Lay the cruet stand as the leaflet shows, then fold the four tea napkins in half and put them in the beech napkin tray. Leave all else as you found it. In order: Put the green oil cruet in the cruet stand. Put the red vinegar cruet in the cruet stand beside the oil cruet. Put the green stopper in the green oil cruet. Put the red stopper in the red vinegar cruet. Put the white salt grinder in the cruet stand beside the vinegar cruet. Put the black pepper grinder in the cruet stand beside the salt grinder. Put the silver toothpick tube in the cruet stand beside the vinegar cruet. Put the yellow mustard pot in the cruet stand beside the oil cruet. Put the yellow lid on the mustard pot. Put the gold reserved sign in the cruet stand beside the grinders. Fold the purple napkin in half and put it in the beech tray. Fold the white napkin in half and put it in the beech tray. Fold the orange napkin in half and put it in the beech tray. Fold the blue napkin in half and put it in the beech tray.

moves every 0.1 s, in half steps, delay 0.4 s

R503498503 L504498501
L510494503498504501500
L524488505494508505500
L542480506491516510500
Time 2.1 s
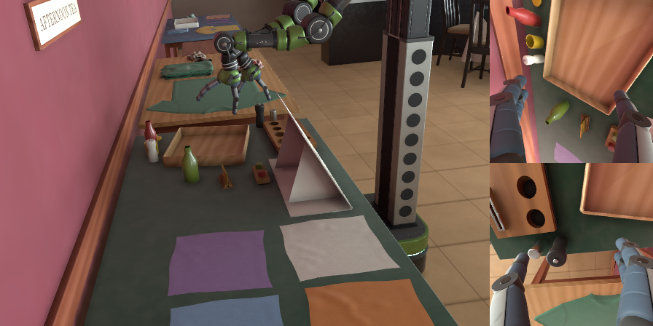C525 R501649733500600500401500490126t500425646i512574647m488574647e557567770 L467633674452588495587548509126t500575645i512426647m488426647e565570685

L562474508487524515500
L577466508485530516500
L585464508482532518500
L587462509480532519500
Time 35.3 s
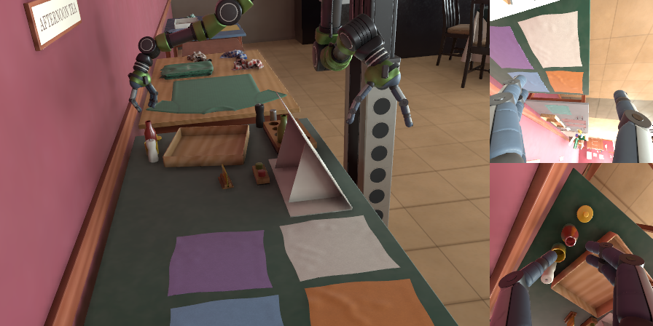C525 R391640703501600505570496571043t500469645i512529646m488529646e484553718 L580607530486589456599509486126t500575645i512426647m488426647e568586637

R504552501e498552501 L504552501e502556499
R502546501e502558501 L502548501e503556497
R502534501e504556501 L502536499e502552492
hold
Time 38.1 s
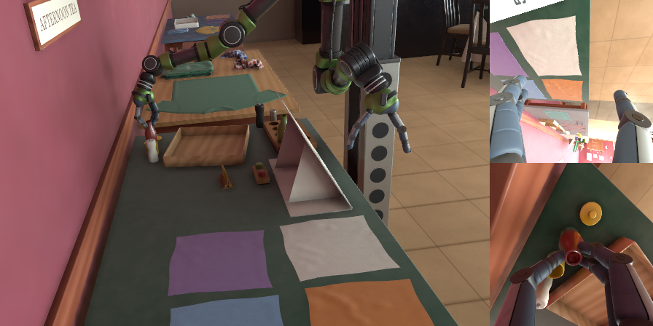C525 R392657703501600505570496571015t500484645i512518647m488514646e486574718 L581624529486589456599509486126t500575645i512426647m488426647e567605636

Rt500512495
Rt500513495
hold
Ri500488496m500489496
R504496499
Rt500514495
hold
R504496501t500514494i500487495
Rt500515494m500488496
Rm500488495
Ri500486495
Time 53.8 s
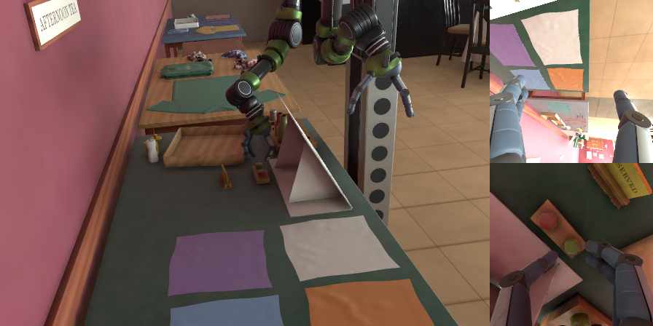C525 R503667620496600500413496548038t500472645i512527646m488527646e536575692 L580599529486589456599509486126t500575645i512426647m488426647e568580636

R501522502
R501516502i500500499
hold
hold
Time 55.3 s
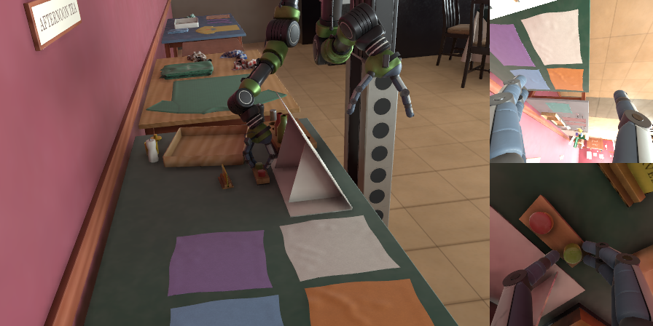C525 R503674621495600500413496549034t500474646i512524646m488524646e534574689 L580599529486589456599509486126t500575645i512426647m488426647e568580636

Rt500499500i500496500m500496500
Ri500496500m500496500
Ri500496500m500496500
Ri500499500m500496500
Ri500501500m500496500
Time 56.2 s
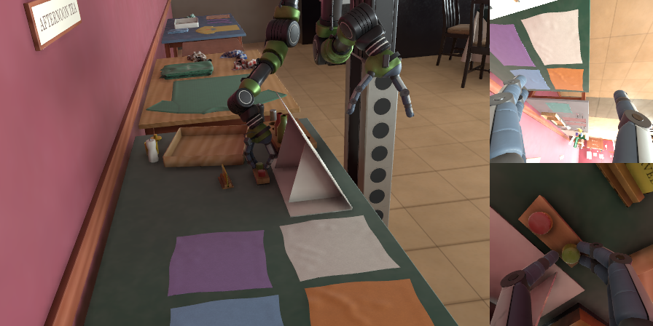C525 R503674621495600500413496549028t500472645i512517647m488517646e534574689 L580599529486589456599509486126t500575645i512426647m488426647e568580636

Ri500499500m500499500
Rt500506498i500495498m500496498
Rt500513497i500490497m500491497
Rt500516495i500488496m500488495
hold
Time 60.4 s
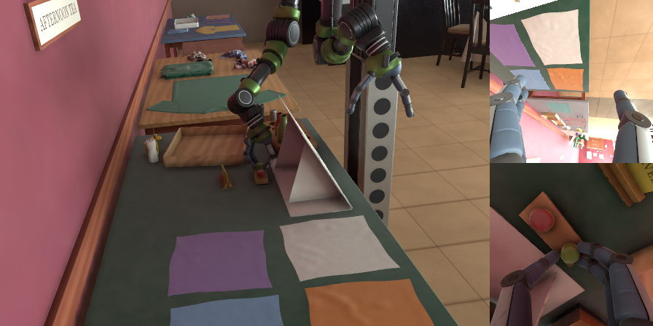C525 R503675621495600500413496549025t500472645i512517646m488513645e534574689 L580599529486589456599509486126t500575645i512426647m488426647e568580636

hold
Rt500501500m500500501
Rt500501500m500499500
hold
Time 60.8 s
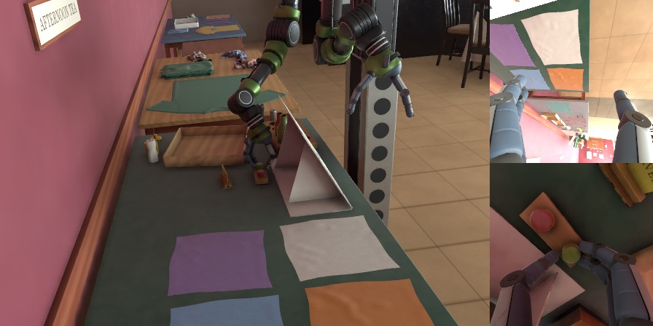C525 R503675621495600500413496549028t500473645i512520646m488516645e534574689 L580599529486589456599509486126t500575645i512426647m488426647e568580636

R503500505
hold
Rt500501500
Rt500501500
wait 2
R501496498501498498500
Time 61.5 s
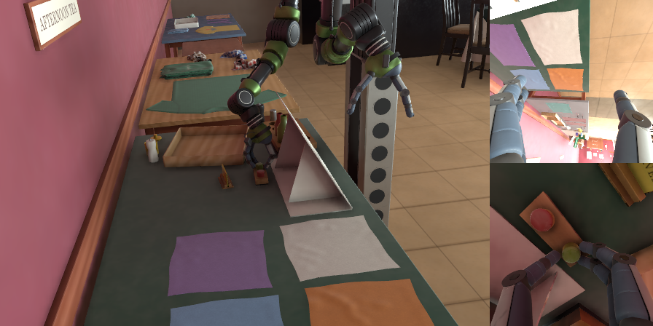C525 R503675621495600500413496549027t500474645i512520646m488516645e534574690 L580599529486589456599509486126t500575645i512426647m488426647e568580636

R499492496502498494500
R500492494t500501499
Rt500500499i500501500m500501500
R502496501t500499500i500502500m500502500
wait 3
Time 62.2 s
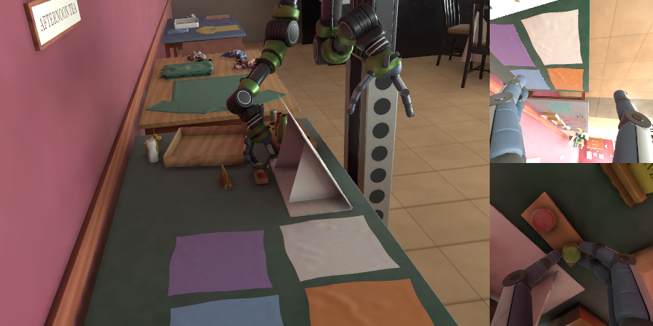C525 R503674620498600501413497548026t500475644i512520646m488516645e532573688 L580599529486589456599509486126t500575645i512426647m488426647e568580636

Rt500503501i500497501m500498501
hold
Rt500503501i500496501m500497501
Rt500505500i500495500m500496500
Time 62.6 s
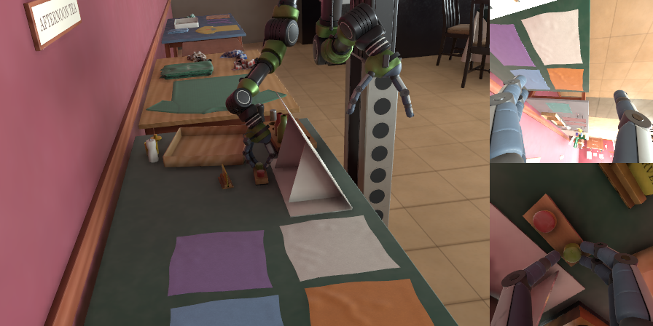C525 R503674620498600501412498548029t500474645i512522646m488518645e532573688 L580599529486589456599509486126t500575645i512426647m488426647e568580636

Rt500505500i500494500m500501500
Rt500505500i500494500m500501500
Rt500503499i500497499m500497499
Rt500508497i500493497m500492498
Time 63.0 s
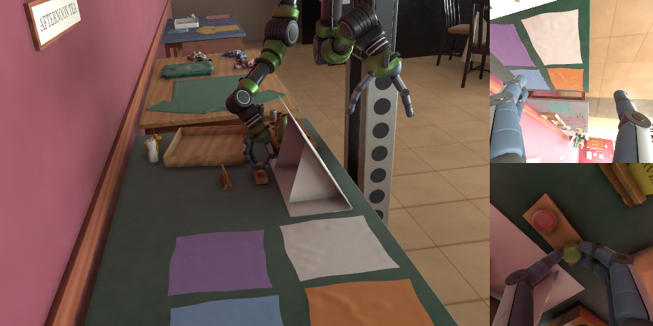C525 R503674620498600501412498548022t500478646i512518647m488516647e532573688 L580599529486589456599509486126t500575645i512426647m488426647e568580636

Rt500508496i500492496
Rt500510496i500491496m500492497
Rt500510496i500491496
hold
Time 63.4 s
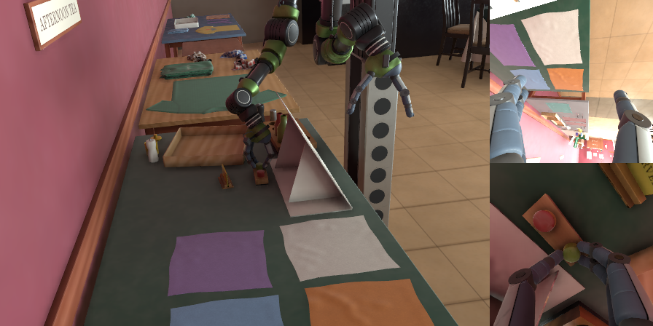C525 R503674620498600501412498548018t500481645i512517647m488515646e532573688 L580599529486589456599509486126t500575645i512426647m488426647e568580636

R502498501i500491497
hold
hold
hold
R501494502
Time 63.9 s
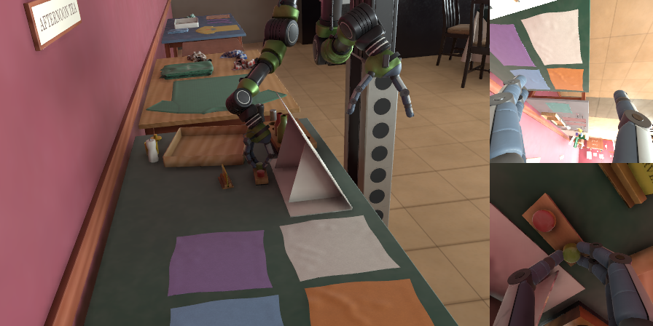C525 R503674620498600501412498548017t500481645i512516646m488514646e532573688 L580599529486589456599509486126t500575645i512426647m488426647e568580636

R501490502
R501486502t500511496i500490496m500492497
R501482502
R502478501i500489496
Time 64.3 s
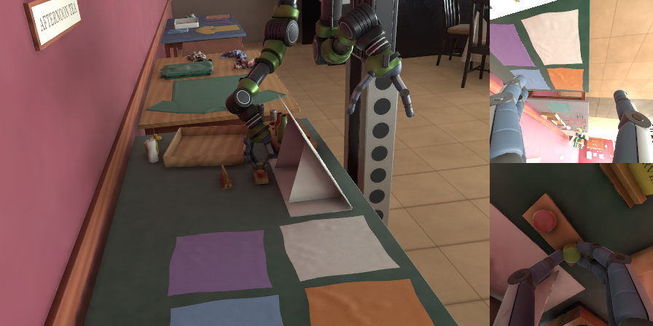C525 R503674620498600501412498548017t500481645i512516646m488514646e532573688 L580599529486589456599509486126t500575645i512426647m488426647e568580636

R501476502
R502472501
R501466502
R501460502
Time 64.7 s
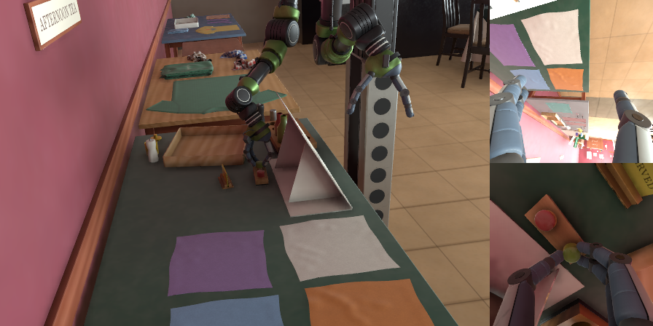C525 R503671620498600501412498548017t500481645i512516646m488514646e534574689 L580599529486589456599509486126t500575645i512426647m488426647e568580636

R501458502
R503468503
hold
hold
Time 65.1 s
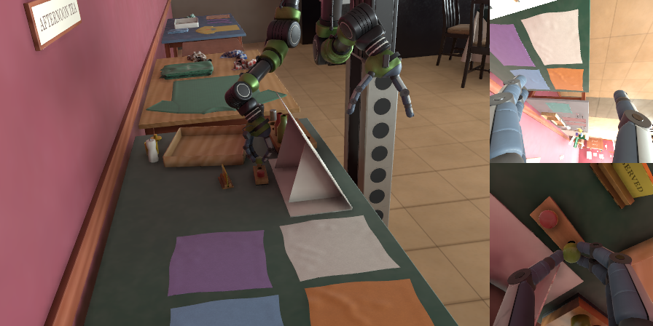C525 R503667620498600501412498548017t500481645i512516646m488514646e535575691 L580599529486589456599509486126t500575645i512426647m488426647e568580636

hold
hold
R492490512498504499500
R482478526498510499500
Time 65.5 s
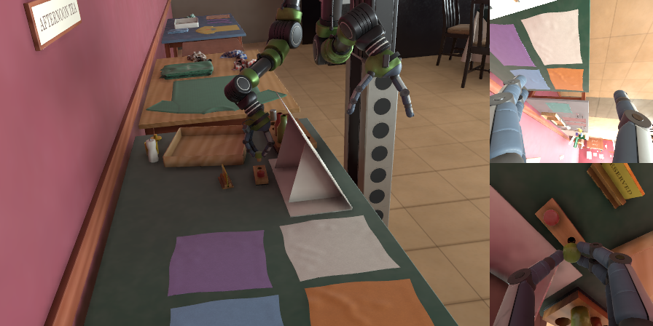C525 R503662620498600501412498548017t500481645i512516646m488514646e537576693 L580599529486589456599509486126t500575645i512426647m488426647e568580636

R468462545498518499500
R457452560499522498500
R448444570499526498500
R447442574499528498500t500512496m500491497
R452442578501528498500t500513495i500488495m500489496
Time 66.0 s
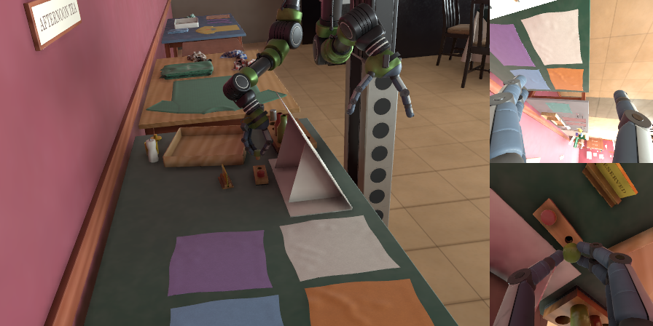C525 R501661622498600500414498551017t500481645i512516646m488514646e537576695 L580599529486589456599509486126t500575645i512426647m488426647e568580636

R462444579500528500500t500514495i500487495
R479448586500526500500
R494452592500526500500
R507456598500526500500
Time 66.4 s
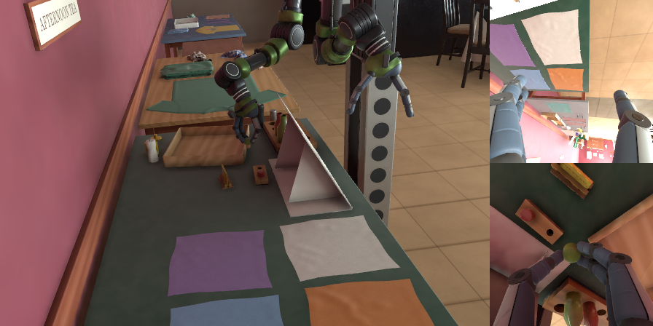C525 R492651634500600499423500564017t500481645i512516646m488514646e540580705 L580599529486589456599509486126t500575645i512426647m488426647e568580636

R514458600502524501500
R520462602502524501500
R523462599502524501500
R531466593500522500500
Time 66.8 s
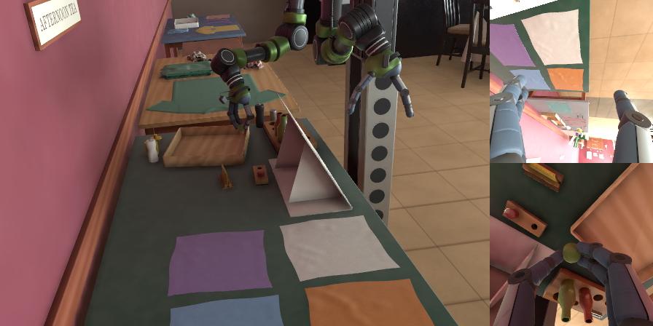C525 R489644646500600499432501573016t500482645i512516646m488514646e544581711 L580599529486589456599509486126t500575645i512426647m488426647e568580636

R540468583500518500500
R555476566
R571482548
R587490530502498499500
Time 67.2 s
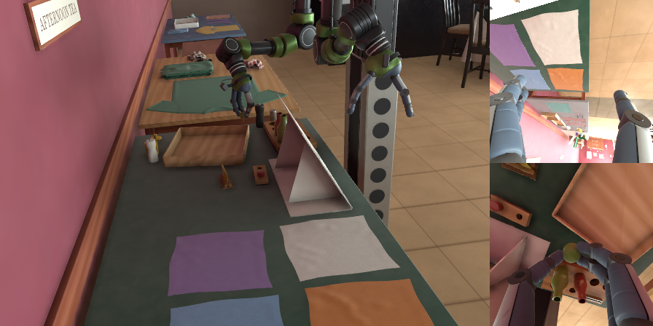C525 R492638661500600499442500582016t500482645i512516646m488514646e554583720 L580599530486589456599509486126t500575645i512426647m488426647e568580636

R600494515502494499500
R608498509502492499500
R609500505500490500500
R606508500501490502500
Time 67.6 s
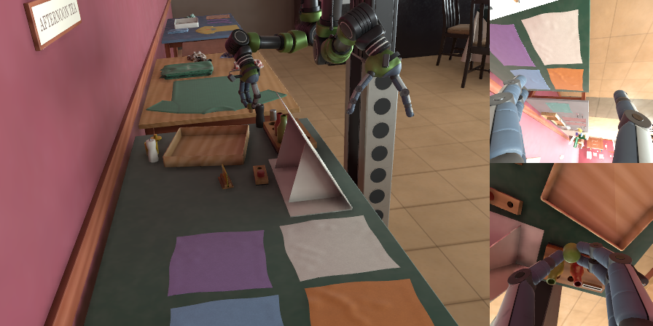C525 R501634672500600499448501585016t500482645i512516646m488514646e566583727 L580599530486589456599509486126t500575645i512426647m488426647e568580636

R599516496503488503500
R579526492507490506500
R555532489508490509500
R532526491
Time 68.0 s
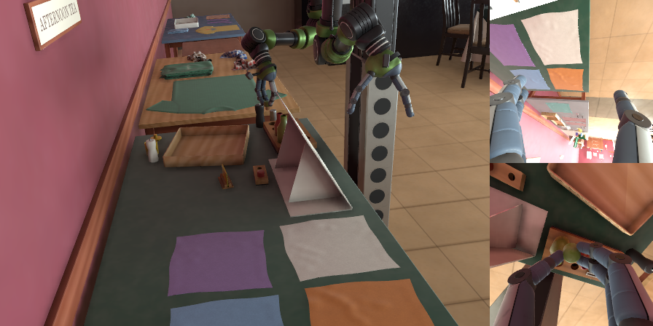C525 R517634673500600500444500583016t500482645i512516646m488514646e577580735 L581599530486589456599509486126t500575645i512426647m488426647e568580636

hold
hold
hold
hold
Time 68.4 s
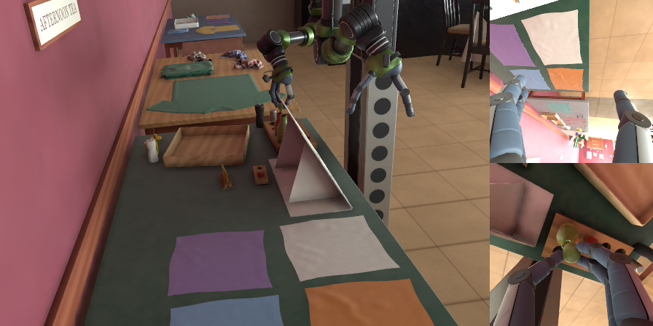C525 R530638672495600504439494579016t500482645i512516646m488514646e580577747 L581599530485589456599509486126t500575645i512426647m488426647e568580636

hold
hold
R500500500
R499500498
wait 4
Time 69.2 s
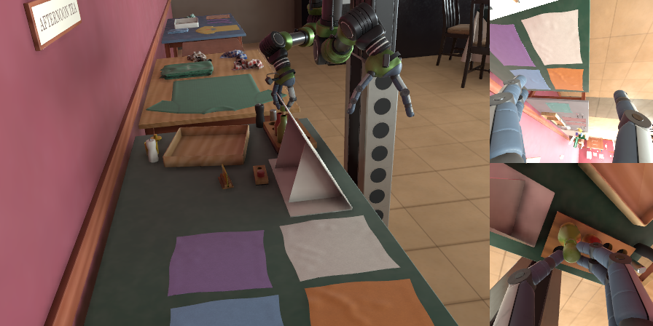C525 R531639672495600504439494579016t500482645i512516646m488514646e580577747 L581599530485589456599509486126t500575645i512426647m488426647e568580636

R499502502501500496500
R499504502502500492500
R499506502
R500506500502500494500
R501508502
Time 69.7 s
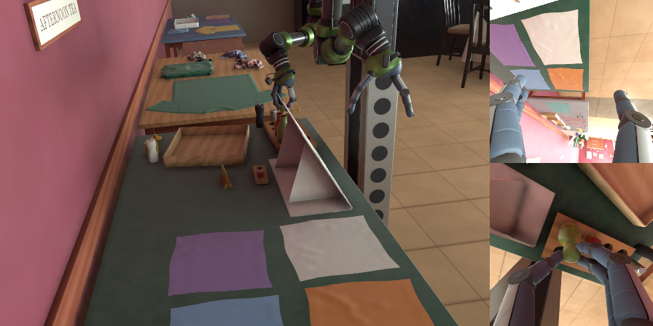C525 R530639671495600504439494579016t500482645i512516646m488514646e580577747 L581599530485589456599509486126t500575645i512426647m488426647e568580636

R501508502
R501510502
R500510500
R500512500
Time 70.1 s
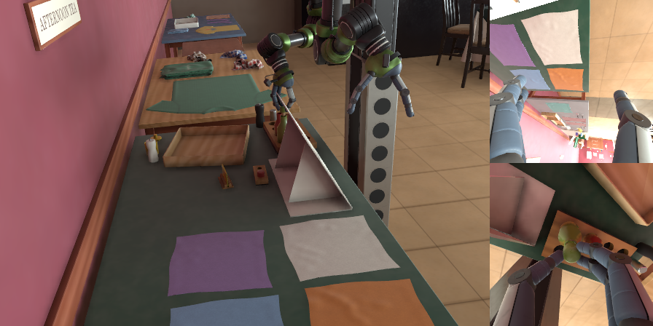C525 R530640671498600505439495579016t500482645i512516646m488514646e579578745 L581599530485589456599509486126t500575645i512426647m488426647e568580636

R500512500
R500512500
R500510500
R500508500
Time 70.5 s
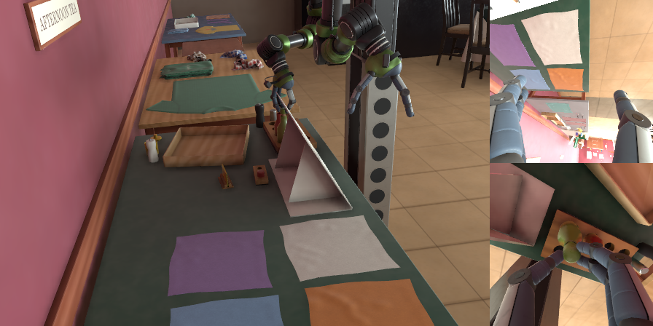C525 R530642671499600505438495579016t500482645i512516646m488514646e579578745 L581599530485589456599509486126t500575645i512426647m488426647e568580636

R502508501
R502506501
R502506501
hold
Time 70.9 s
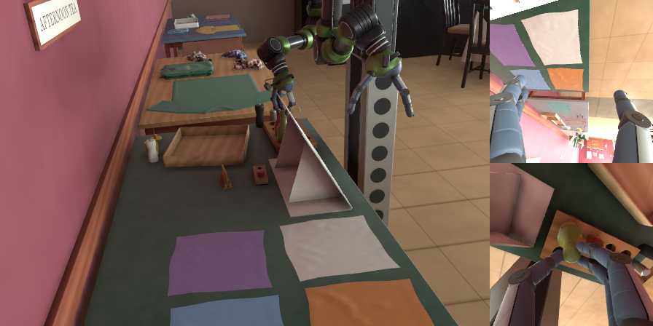C525 R530643671499600505438495579016t500482645i512516646m488514646e579578745 L581599530485589456599509486126t500575645i512426647m488426647e568580636

R500506500
hold
hold
R501506502
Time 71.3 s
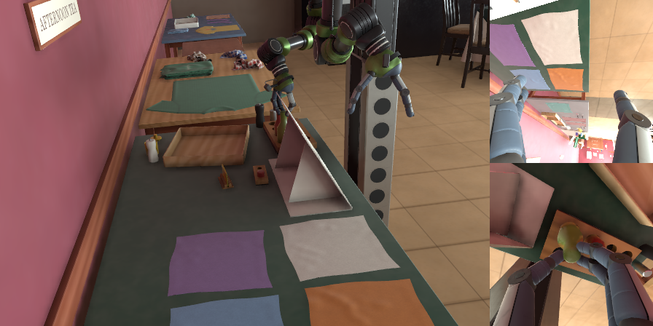C525 R530645671499600505438495579016t500482645i512516646m488514646e579578745 L581599530485589456599509486126t500575645i512426647m488426647e568580636

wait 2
R499502502
R499500502
R499496502
R502494501
R502494501
R502494501
hold
R500496500
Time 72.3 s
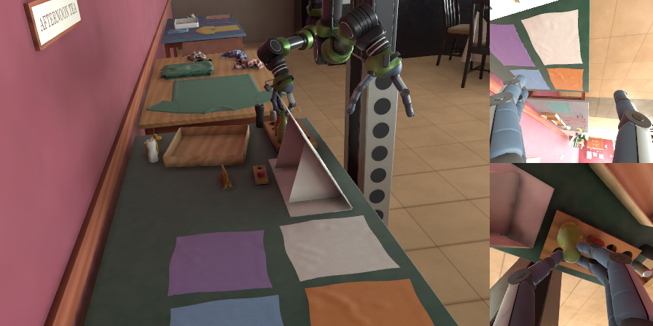C525 R530644671499600505438495579016t500482644i512516646m488514646e579578745 L581599530485589456599509486126t500575645i512426647m488426647e568580636

Rt500513495m500488495
hold
hold
R500494500t500516493i500485494m500486494
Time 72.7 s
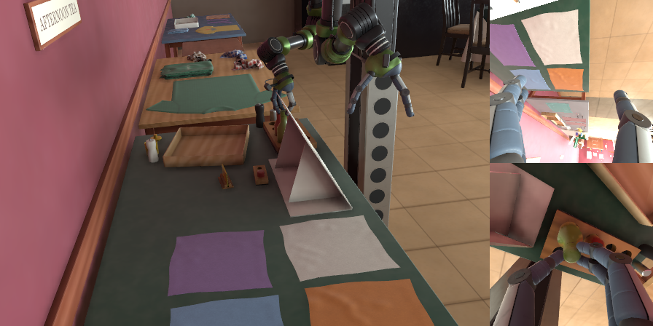C525 R530644671499600505438495579016t500482645i512516646m488514646e579578745 L581599530485589456599509486126t500575645i512426647m488426647e568580636

R502488501t500523490i500480492m500481492
R502482501t500524489i500479491m500480491
R501480502
hold
